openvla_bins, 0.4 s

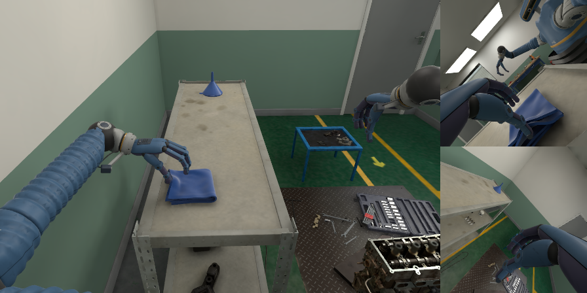R 440 -47 844, -2 74 67, -13 -67 73, 48, tips 15 10 144, 23 73 142, 6 73 142, -10 73 137. L -135 85 841, 54 72 44, -84 46 28, 56, tips 15 -6 144, 23 -77 142, 6 -76 142, -10 -77 138. Camera 1616, 0 -86 -52

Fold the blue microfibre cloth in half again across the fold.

128 128 128 128 128 128 104 128 128 128 128 128 128 128 128 128 128 128 128 108 110 114 128 119 132 123 128 128 128 128 128 128 128 128 128 128 128 128
